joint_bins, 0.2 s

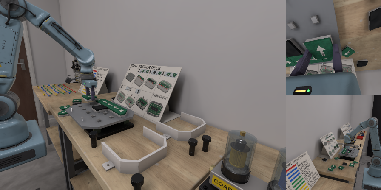R joints 8 9 -5 125 -13 54 -27, 408 -79 104, -1 0 -100, 2 100 0, 54. Torso joints 429. Base. Camera 115 -850 315, 64 72 -26, 75 -66 2

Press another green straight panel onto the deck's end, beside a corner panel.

128 129 128 129 129 125 129 158 128 128 128 128
